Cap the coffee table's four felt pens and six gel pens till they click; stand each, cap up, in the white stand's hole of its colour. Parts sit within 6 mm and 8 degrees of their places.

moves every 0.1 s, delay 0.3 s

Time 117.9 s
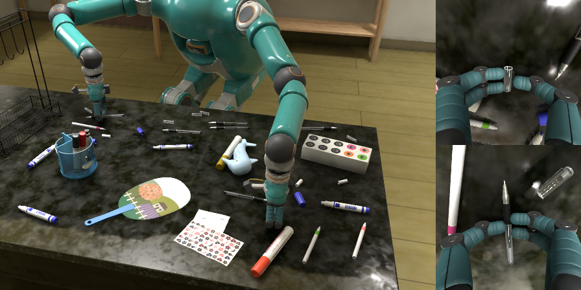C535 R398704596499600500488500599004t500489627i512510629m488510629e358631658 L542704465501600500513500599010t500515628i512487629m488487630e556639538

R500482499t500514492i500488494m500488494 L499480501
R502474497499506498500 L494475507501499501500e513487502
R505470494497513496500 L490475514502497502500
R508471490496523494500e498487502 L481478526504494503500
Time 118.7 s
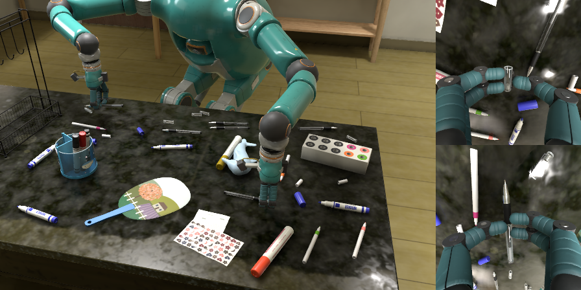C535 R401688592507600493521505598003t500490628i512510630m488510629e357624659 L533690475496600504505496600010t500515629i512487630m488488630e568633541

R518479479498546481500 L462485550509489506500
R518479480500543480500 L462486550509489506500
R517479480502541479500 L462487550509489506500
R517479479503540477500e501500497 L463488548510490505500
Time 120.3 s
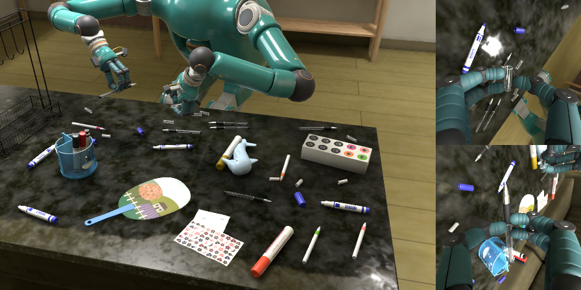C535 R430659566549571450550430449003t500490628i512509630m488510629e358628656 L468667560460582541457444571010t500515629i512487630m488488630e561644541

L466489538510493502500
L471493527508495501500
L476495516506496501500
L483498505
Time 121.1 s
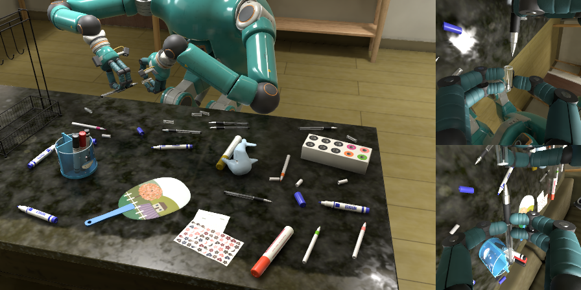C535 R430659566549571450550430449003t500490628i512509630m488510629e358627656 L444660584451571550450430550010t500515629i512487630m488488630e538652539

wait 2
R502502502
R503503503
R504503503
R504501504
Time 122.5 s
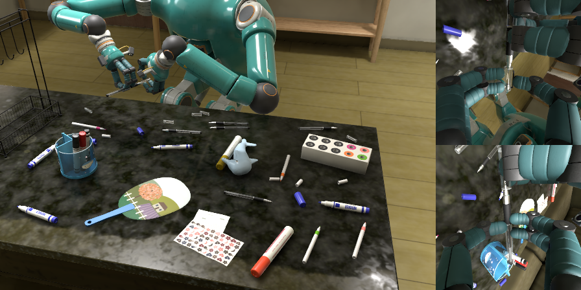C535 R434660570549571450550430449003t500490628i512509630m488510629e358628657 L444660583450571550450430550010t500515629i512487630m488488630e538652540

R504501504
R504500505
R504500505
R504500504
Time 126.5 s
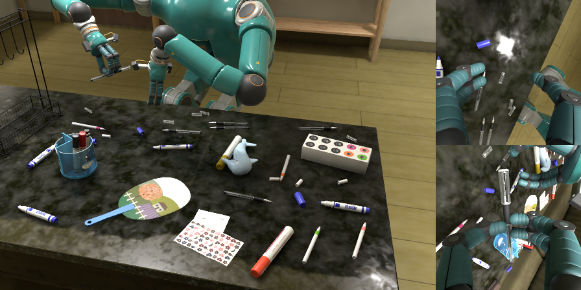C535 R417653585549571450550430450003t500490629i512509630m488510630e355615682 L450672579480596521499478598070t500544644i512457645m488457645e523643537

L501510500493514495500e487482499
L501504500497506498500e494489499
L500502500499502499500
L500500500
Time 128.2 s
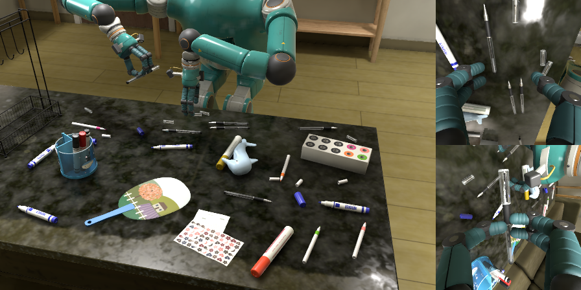C535 R454653579560571463560430463003t500490629i512509630m488510630e372615659 L491682581500600500517500599070t500544644i512457645m488457645e560633554

B489505522
hold
hold
hold
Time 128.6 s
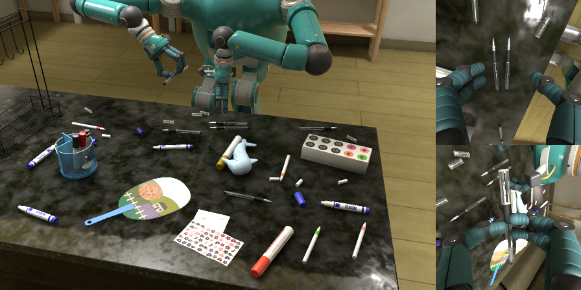C535 R474652580564571471565430471003t500490629i512509630m488510630e383615649 L511681586500600500505500600070t500544644i512457645m488457645e583633568

hold
hold
hold
L501503502
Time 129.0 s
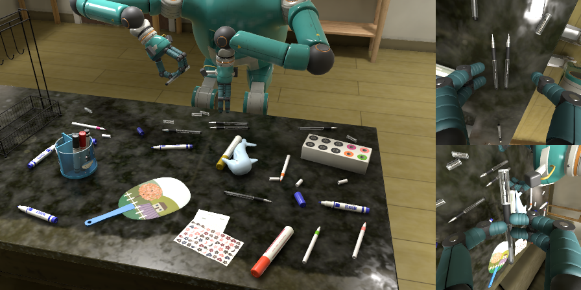C535 R474653579564571471565430470003t500490629i512509630m488510630e383615649 L511682586500600500505500600070t500544644i512457645m488457645e582633567

L501508505
L501514508
L502519510
L502523510
L502524509
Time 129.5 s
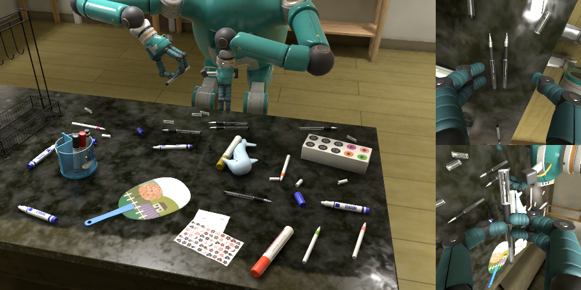C535 R474653579564571471565430470003t500490629i512509630m488510630e383615649 L511685588500600500505500600070t500544644i512457645m488457645e582635568

L501521505
L501518502
L501514501
L501510500
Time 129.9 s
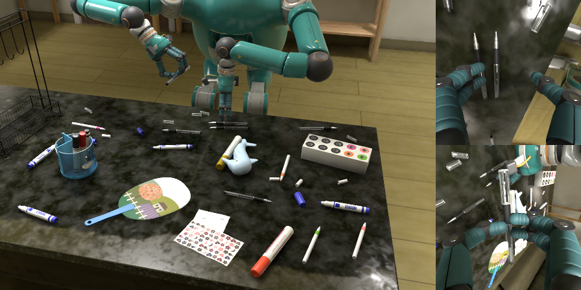C535 R474653579564571471565430470003t500490629i512509630m488510630e383615649 L512694591500600500505500600070t500544644i512457645m488457645e583642570

L500505498
L500502496
L500501494500501500500
L500501493
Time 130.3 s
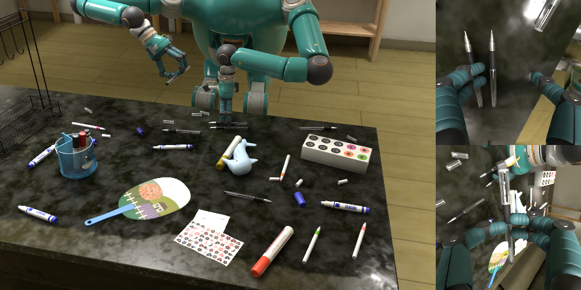C535 R474653579564571471565430470003t500490629i512509630m488510630e383615649 L512699591500600500505500600070t500544644i512457645m488457645e584644571

L499500492
L499499492
L500500492
L500500492
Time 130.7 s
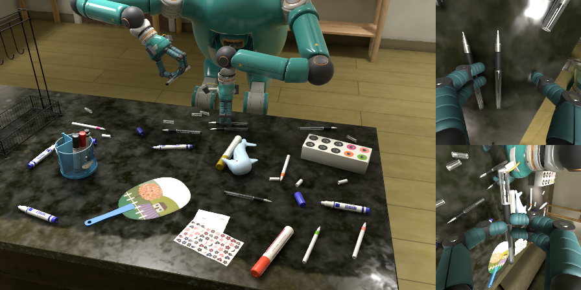C535 R474653579564571471565430470003t500490629i512509630m488510630e383615649 L512699588500600500506500600070t500544644i512457645m488457645e584644570

L499500494
L499499496t500497496i500504494m500504494
Lt500492492i500512486m500512486
L500499500t500489486i500512487m500511487
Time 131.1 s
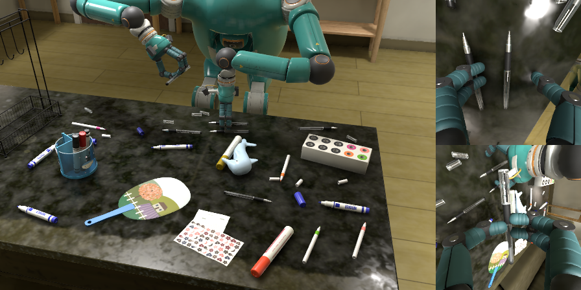C535 R474653579564571471565430470003t500490629i512509630m488510630e383615649 L512699585500600500505500600070t500544644i512457645m488457645e585643570

Ri500488493m500487492 L500499501t500490488i500511491m500510491
L500499501t500493493i500510497m500509497
L500499501i500510499m500511499
L500500501t500497500i500505500m500510500
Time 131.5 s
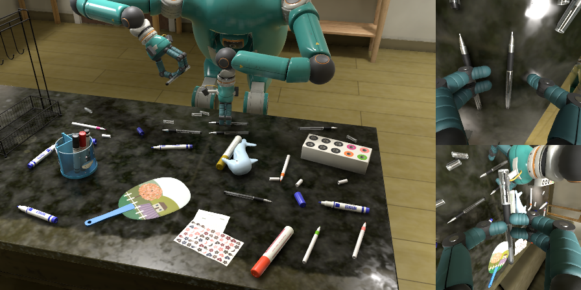C535 R474653579564571471565430470003t500490629i512509630m488509630e383615649 L512699585500600500505500600045t500532632i512470632m488470631e585643570

L500503500t500495500i500505500m500505500
L500506500t500492500i500505500m500504500
L500509500t500495500
L500511501t500496500e500502501
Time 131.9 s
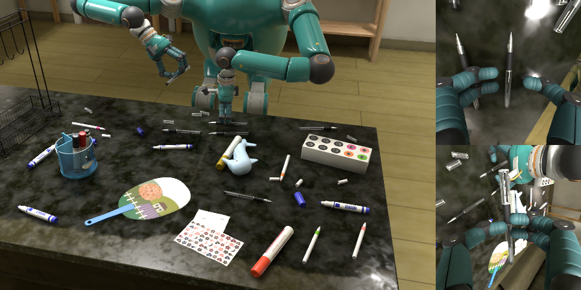C535 R474653579564571471565430470003t500490629i512509630m488509630e383615649 L512699585500600500506500600031t500527630i512479631m488481631e585643570

L500510500t500496500
L500507499t500496500i500504500m500504500
L500505500t500496500i500505500m500505500
Lt500496500i500505500m500505500
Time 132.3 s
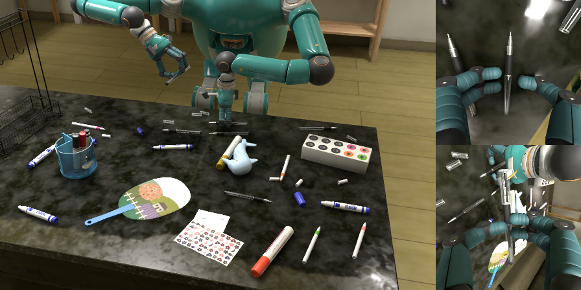C535 R474653579564571471565430470003t500490629i512509630m488509630e383615649 L512703585500600500505500600021t500521630i512483631m488483630e585644571

Lt500496500i500505500m500505500
Lt500496500i500505500m500505500
Lt500496500i500505500m500505500
Lt500496500i500504500m500504500
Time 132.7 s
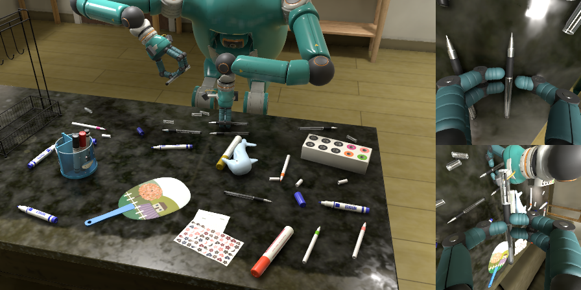C535 R474653580564571471565430470003t500490629i512509630m488509630e383615649 L511704585500600500506500600011t500516629i512488630m488488630e585645571

Lt500498499i500501499m500501499
Lt500492495i500506496m500506496
Lt500487491i500511493m500511493
L501500500t500486490i500512493m500512493
L501496501t500486491i500512493m500512493
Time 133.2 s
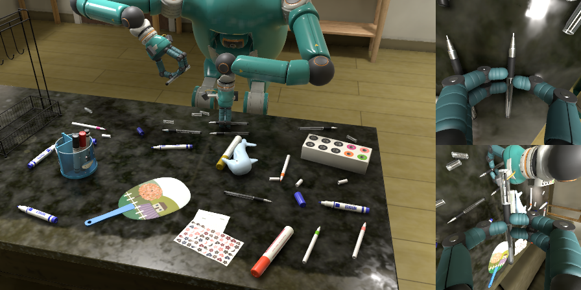C535 R474653580564571471565430470003t500490629i512509630m488509630e383615649 L511704585500600500506500600006t500514629i512491630m488491630e585645571

L500487500t500486492i500512494m500512494
L501477500
L505468498
L511462497
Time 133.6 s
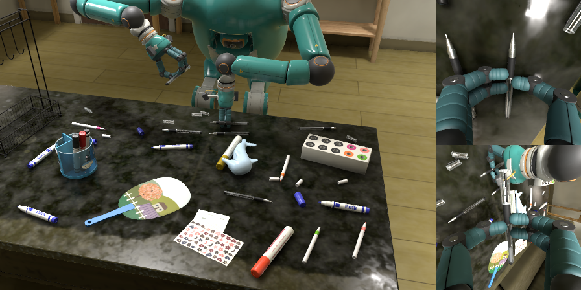C535 R474653579564571471565430470003t500490629i512509630m488509630e383615649 L512703585500600500506500600003t500512628i512492629m488492629e585644571

L519455495
L527450494e525467498
L532447492
R501500500 L535446491
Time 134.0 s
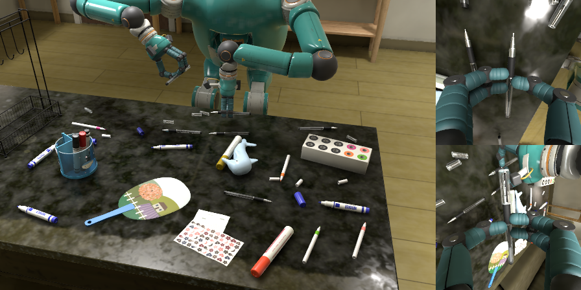C535 R474653579564571471565430470003t500490629i512509630m488509630e383615649 L515688584500600500506500600003t500512628i512493630m488493630e589635569

R507500497501502498500 L535447491e535458509
R517501494503505495500 L535446491e534455513
R531502488506510490500 L536447490e533462517
R544503483508514486500 L536449490e532466520
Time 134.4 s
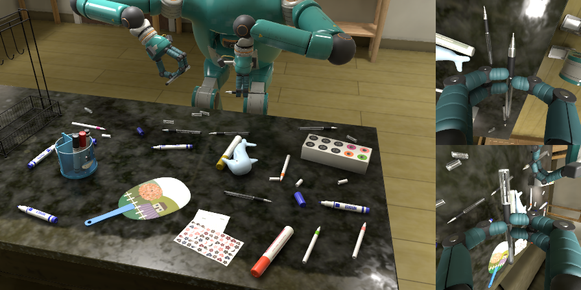C535 R474653579564571470564429470003t500490629i512509630m488509630e384615648 L529666581500600500506500600003t500512628i512493630m488493630e603619571

R554504478510516483500 L536455491e530470522
R557503476511517481500 L534463492e528477522
R557504476511516481500 L535483494
R555504478511514481500 L535505497
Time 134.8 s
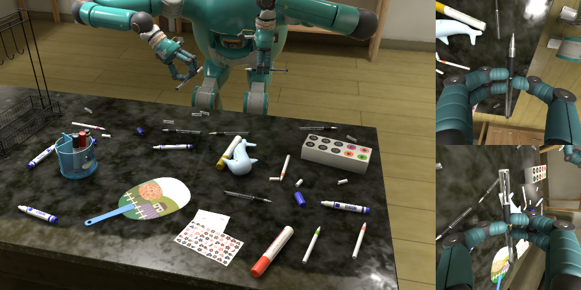C535 R489654573570563466546424454003t500490629i512509630m488509630e389625634 L544643577500600500506500600003t500512628i512493630m488493630e618604579

R556504478512514480500 L535524500
R559503477513514479500 L534533501
R560503477514513479500 L526529502
R560503476514512478500 L516518502
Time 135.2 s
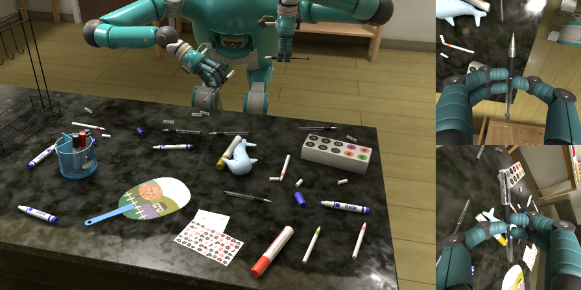C535 R514655563578549460512426434003t500490629i512509630m488509630e405641618 L559639575500600500506500600003t500512628i512493630m488493630e631602591

R559504475514511477500 L508509501t500486491i500512492m500513492
R557505475514510477500
R559505474515509477500e567533500
R559504475515507477500e569524503
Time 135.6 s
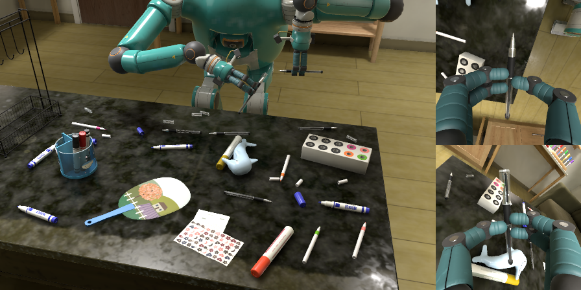C535 R540656553583532454478443421003t500490629i512509630m488509630e430661610 L569649575500600500506500600003t500512628i512493630m488493630e639602599

R558505476514506478500e567517506
R554507478513505479500
R547510479511504482500
R540515481509503486500
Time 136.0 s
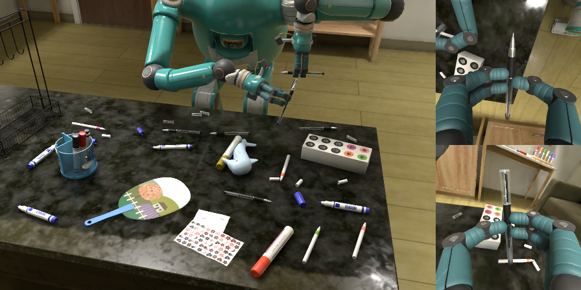C535 R566657542585514450455473415003t500490629i512509630m488509630e459671610 L569650575500600500506500600003t500512628i512493630m488493630e639602599

R528520486506502491500
R516521490
R506517493501501499500
R502510496
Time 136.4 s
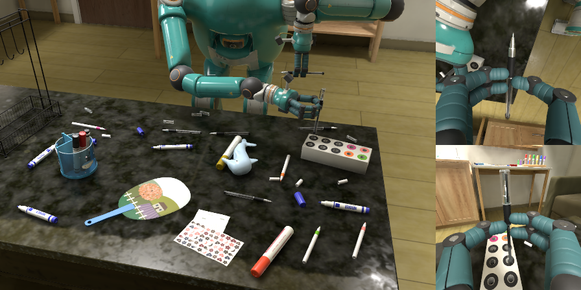C535 R585661534585501447447498415003t500490629i512509630m488509630e477668609 L569650575500600500506500600003t500512628i512493630m488493630e639602599

hold
hold
hold
hold
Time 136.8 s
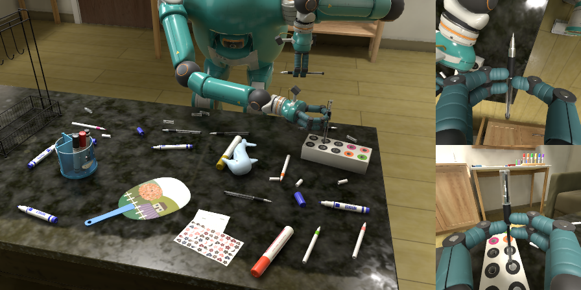C535 R588667532585500447447500415003t500490629i512509630m488509630e478665607 L569650575500600500506500600003t500512628i512493630m488493630e639602599

hold
hold
R499500500
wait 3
R500502499
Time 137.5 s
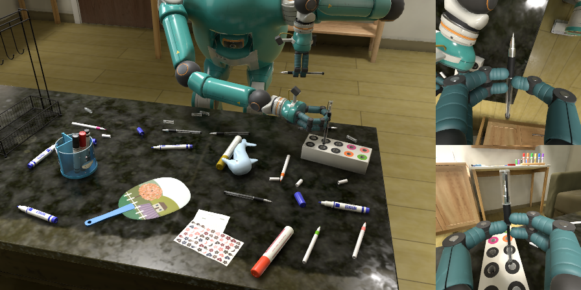C535 R588667531585500447447500415003t500490629i512509630m488509630e478665607 L569650575500600500506500600003t500512628i512493630m488493630e639602599

R499504498
R499505498
R499506499
R500505499
R500505499
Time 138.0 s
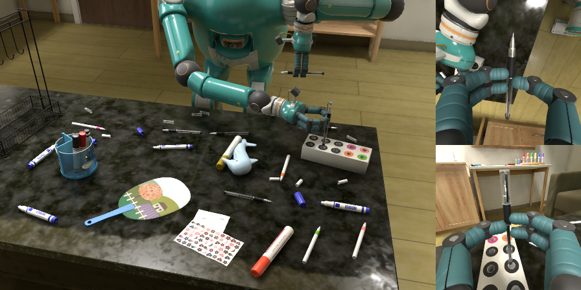C535 R587668531585500447447500415003t500490629i512509630m488509630e478664607 L569650575500600500506500600003t500512628i512493630m488493630e639602599

R500505499
R499507499
R499506499
R500506500
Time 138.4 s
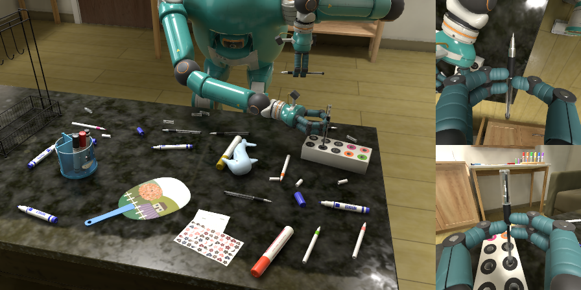C535 R587670531585500447447500415003t500490629i512509630m488509630e478662606 L569650575500600500506500600003t500512628i512493630m488493630e639602599

R500506500
R500506500
R500506499
R500506500
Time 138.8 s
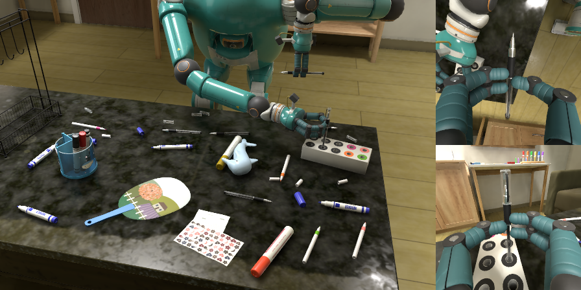C535 R587673530585500447447500415003t500489629i512509630m488509630e478662605 L569650575500600500506500600003t500512628i512493630m488493630e639602599

R500506500
R500506500
R501506500
R500506500
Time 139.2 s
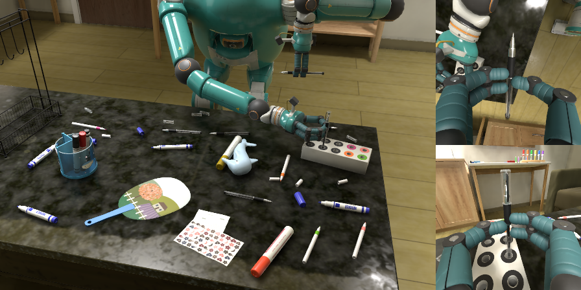C535 R587676530585500447447500415003t500489629i512509630m488509630e478661605 L569650575500600500506500600003t500512628i512493630m488493630e639602599

R500505500
R500506500
R500504500
hold
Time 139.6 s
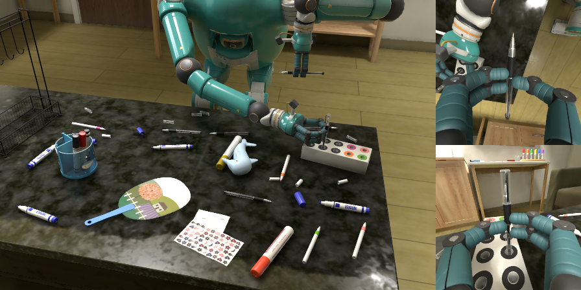C535 R587678531585500447447500415003t500489629i512509630m488509630e479661605 L569650575500600500506500600003t500512628i512493630m488493630e639602599

hold
Rt500508496i500493497m500494497
Rt500500499i500499500m500499500
Rt500498500i500501500m500501500
Rt500497500i500503500m500503500
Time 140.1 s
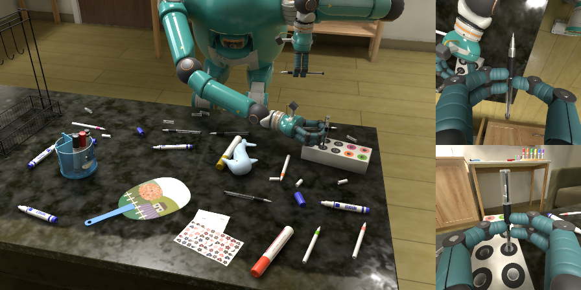C535 R587679531585500447447500415003t500489629i512509630m488509630e480661605 L569650575500600500506500600003t500512628i512493630m488493630e639602599

R500501500t500497500i500504500m500504500
Rt500492501i500508500m500508500
Rt500493500i500507500
Rt500496500
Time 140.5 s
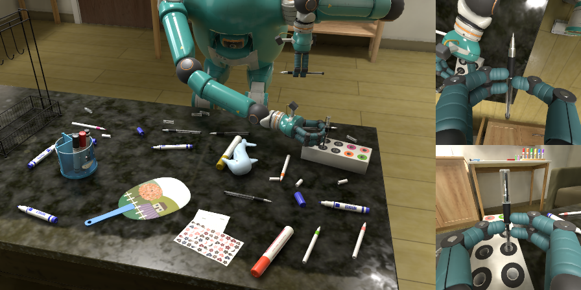C535 R587680530585500447447500415007t500487629i512511630m488511630e480661605 L569650575500600500506500600003t500512628i512493630m488493630e639602599

hold
hold
hold
hold
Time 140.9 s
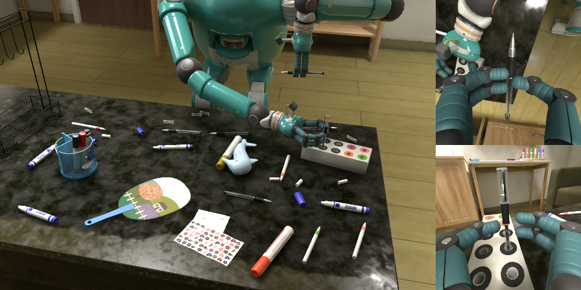C535 R587680530585500447447500415021t500480629i512518630m488518630e480661605 L569650575500600500506500600003t500512628i512493630m488493630e639602599

R498499501
R493497504
R489491508501500502500t500502500i500499500
R487479510502499507500t500504499i500497499m500498500e484530518
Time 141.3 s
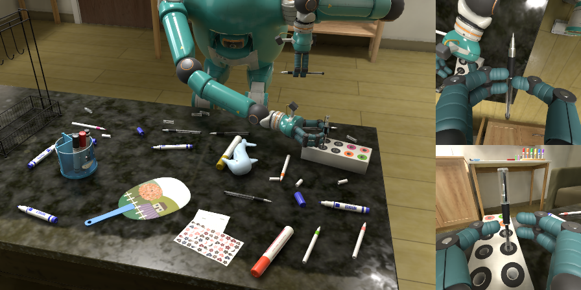C535 R587679531585500447447500415021t500480629i512519631m488518630e479661605 L569650575500600500506500600003t500512628i512493630m488493630e639602599

R483469511502499512500t500502500i500499500m500499500e489529520
R477468512503499517500t500503499i500498499m500498499
R469478516504499521500t500499501i500500501m500500501
R459493524505499522500
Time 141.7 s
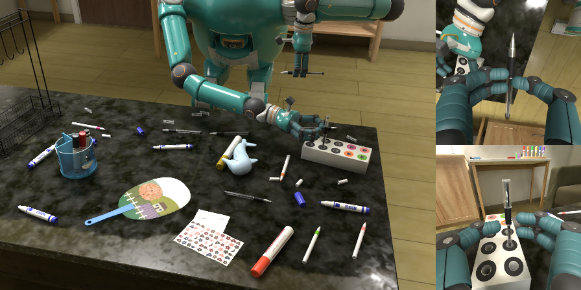C535 R582673534585507448448498415018t500483629i512517630m488518630e473672611 L569650575500600500506500600003t500512628i512493630m488493630e639602599

R453504531505498522500m500500501
R451510534506496522500t500499500
R451513536507495523500e459488493
R449513537507495524500e460483492
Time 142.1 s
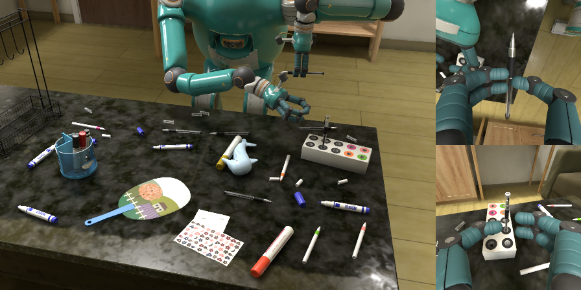C535 R567667543579535449450488414018t500483630i512517631m488517631e461674612 L569650575500600500506500600003t500512628i512493630m488493630e639602599

R448513537508494524500e463482493
R449514537509494523500e467483495
R449514536508493522500e469482497 L496501499500502501500
R450514537509493522500e468478497 L488502498500507504500
